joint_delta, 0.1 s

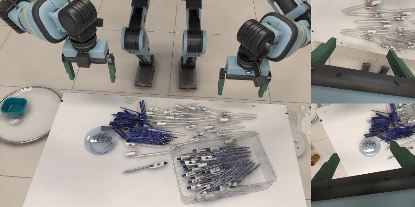R joints 113 35 -58 107 -105 112 -116, 571 -178 220, 0 0 -100, 0 100 0, 110. L joints 88 42 -38 115 62 -115 50, 540 259 154, 0 0 -100, 0 -100 0, 110. Torso joints 39. Camera 1211 79 893, -63 -7 -77, -9 100 -2

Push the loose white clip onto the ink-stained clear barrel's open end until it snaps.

R510511482510510484509500 L488498509508492497499500 T475
